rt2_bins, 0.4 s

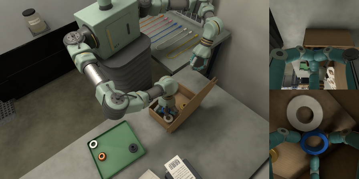R 446 -26 19, 0 0 -100, -99 -15 0, 53, tips 0 -34 136, 30 18 135, -29 18 135. L 431 221 149, 0 -47 -88, 87 44 -23, 0, tips 0 7 132, 6 -3 133, -5 -3 133. Base. Camera 719 -405 869, -49 34 -80, 68 72 -12

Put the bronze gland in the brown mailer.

0 128 126 185 128 128 128 153 128 130 126 127 127 128 128 127 128 128 128 128 128 128 128 255 128 128 128 128 128 128 128 128 128 128 128 128
